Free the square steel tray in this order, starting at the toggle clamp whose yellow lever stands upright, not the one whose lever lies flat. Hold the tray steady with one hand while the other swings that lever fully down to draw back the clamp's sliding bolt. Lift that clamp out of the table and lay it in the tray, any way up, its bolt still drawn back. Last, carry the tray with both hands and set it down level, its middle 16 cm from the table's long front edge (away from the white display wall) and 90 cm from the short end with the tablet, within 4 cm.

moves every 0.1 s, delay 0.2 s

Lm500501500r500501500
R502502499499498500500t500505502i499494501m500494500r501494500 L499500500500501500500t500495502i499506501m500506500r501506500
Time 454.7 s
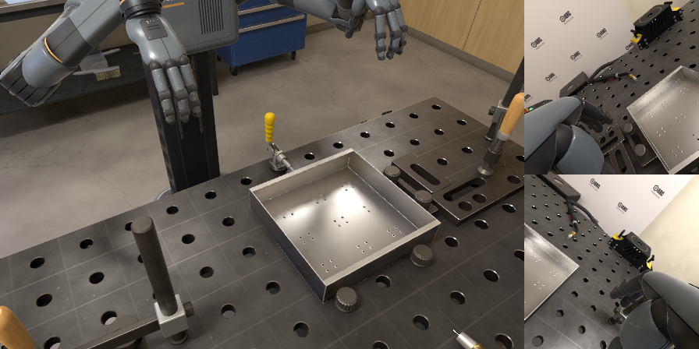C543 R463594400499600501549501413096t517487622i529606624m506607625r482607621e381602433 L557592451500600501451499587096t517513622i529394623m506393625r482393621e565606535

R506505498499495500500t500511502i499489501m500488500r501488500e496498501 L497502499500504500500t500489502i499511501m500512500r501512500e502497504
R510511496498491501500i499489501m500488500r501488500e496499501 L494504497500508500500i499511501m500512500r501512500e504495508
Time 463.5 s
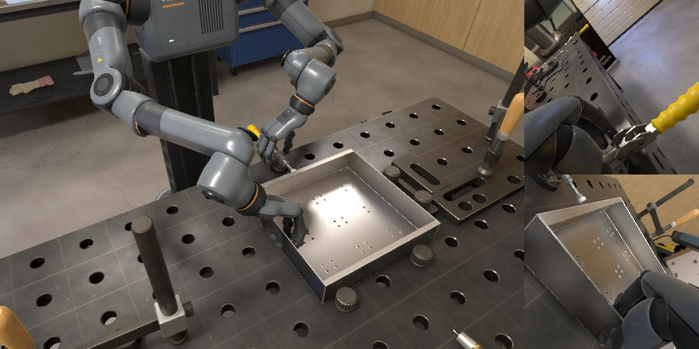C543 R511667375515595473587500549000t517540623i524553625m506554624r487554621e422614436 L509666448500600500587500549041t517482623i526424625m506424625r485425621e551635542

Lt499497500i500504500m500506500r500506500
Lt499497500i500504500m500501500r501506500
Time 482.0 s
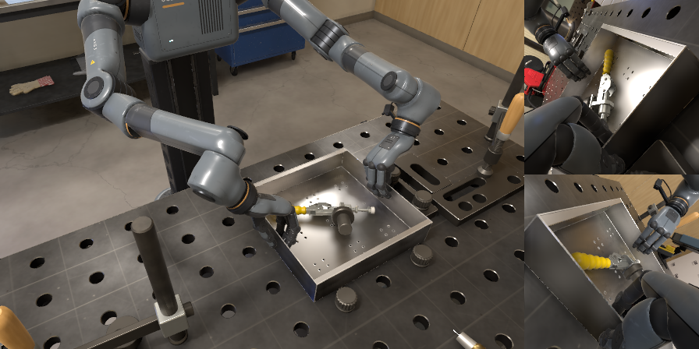C543 R507666376515595473587500550001t517539624i524556625m506556625r487555622e417615435 L570665413516595473587500550000t517462624i524446626m506445625r487446622e550619516

Rt506535480i498476488r501493497 Lt505465481r501507497
R496499498m500487494 L501498501
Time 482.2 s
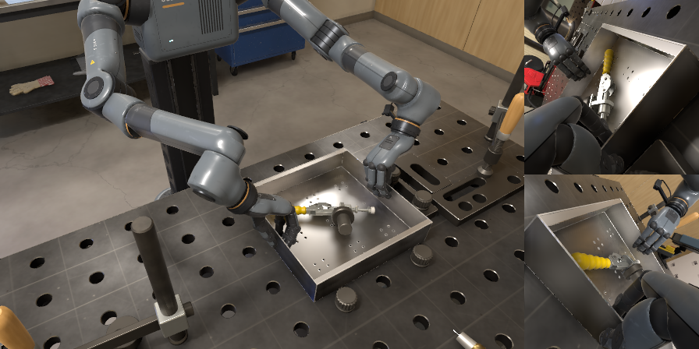C543 R507666376515595473587500550000t517540623i524554625m506554625r487554621e417615435 L570665413516595473587500550000t517460623i524447625m506446624r487446621e550619516

R493498498m500488494r501493497 L501497503
R491496497 L501495504t506466481
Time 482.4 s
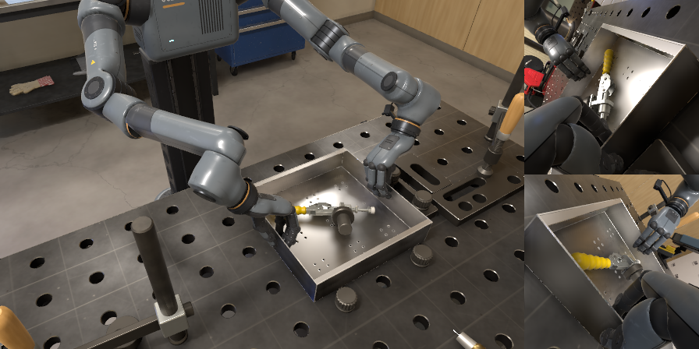C543 R507666376515595473587500550000t516540623i524553625m506553625r487554621e417616435 L570665413516595473587500550000t516460623i524447625m506446624r487446622e550619516

R489493497t506534481i498476488 L501493504
R489490498 L500489504
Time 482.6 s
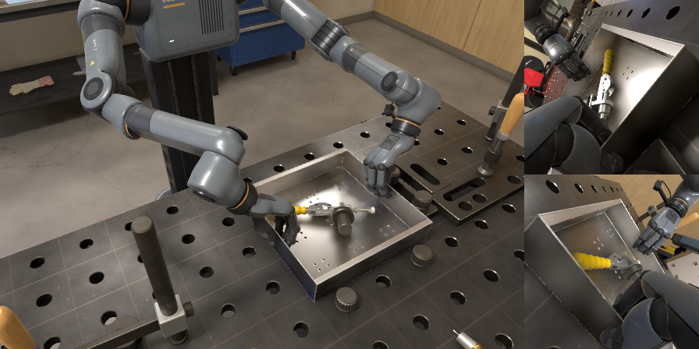C543 R507666376516595474586500550000t516541623i524554625m506554625r487554622e416616435 L570665413515595473587500550000t516459623i524446625m506446624r487446622e550619516

R489486498 L500485505
R490480498 L500480505
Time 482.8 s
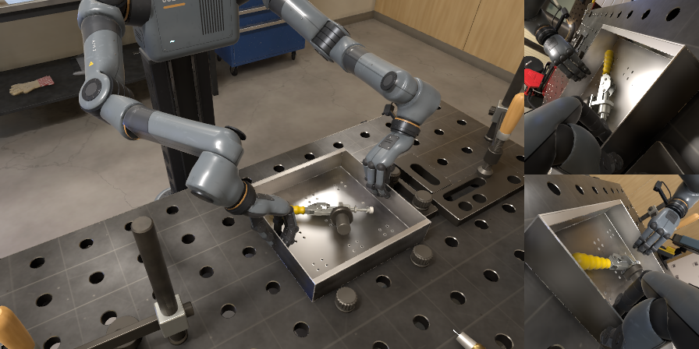C543 R506666376515595474586500551000t516541623i524554625m506554625r487554622e415616435 L570665414515595473587500549000t516459623i524446625m506445625r487445622e551620517

R490476499 L500476506
R490475500 L501475506
